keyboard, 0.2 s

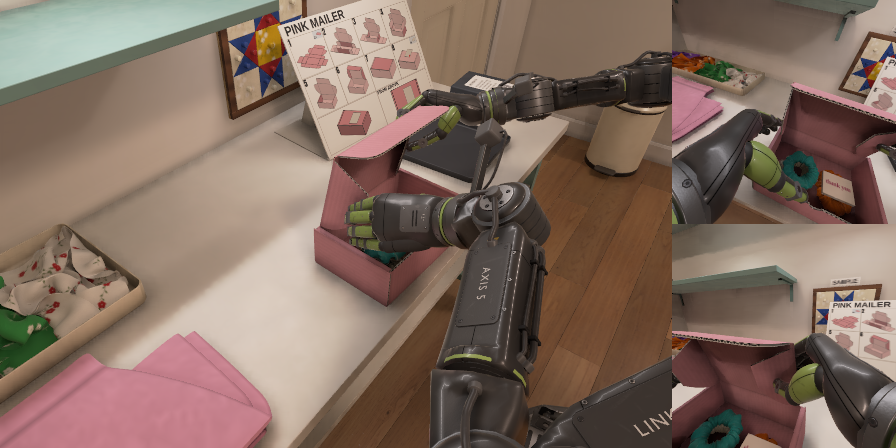R 127 433 750, -69 62 -38, -70 -43 57, 11, tips 16 35 123, 21 62 125, 4 61 124, -12 66 121, -27 60 109. L 87 450 562, 1 69 73, 100 4 -5, 96, tips 15 13 123, 21 -108 123, 4 -106 125, -13 -107 122, -28 -104 102. Base. Camera 596, 0 64 77, 100 0 0

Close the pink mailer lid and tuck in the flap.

R> f2 i1 j1 x11 L> d1 f1
